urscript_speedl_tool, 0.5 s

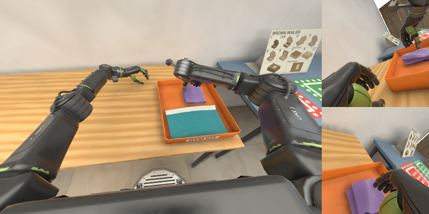R 168 430 491, 6 99 12, 75 -12 65, 58, tips 15 11 125, 21 84 126, 4 85 126, -12 85 122, -27 87 109. L -106 440 563, 57 81 9, -70 54 -47, 31, tips 15 -24 124, 21 -70 125, 4 -70 125, -13 -70 122, -28 -73 109. Base. Head -5 52. Camera 526, 0 79 61, 100 0 0

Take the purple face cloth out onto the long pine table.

speedl(in_tool([0.004, -0.008, 0.019, -0.07, -0.07, 0.55]), a=5) # right
rq_move(101) # right
set_thumb([0.000, -0.004, 0.000]) # right
set_index([0.000, 0.001, 0.000]) # right
set_middle([0.000, -0.002, 0.000]) # right
set_ring([0.000, -0.002, 0.000]) # right
set_little([0.000, -0.002, 0.000]) # right
speedl(in_tool([0.000, 0.000, 0.000, 0.00, 0.00, 0.00]), a=5) # left
rq_move(174) # left
set_thumb([0.000, 0.000, 0.000]) # left
set_index([0.000, 0.000, 0.000]) # left
set_middle([0.000, 0.000, 0.000]) # left
set_ring([0.000, 0.000, 0.000]) # left
set_little([0.000, 0.000, 0.000]) # left
set_base([0.000, 0.000, 0.000])
set_head([0.00, 0.00])
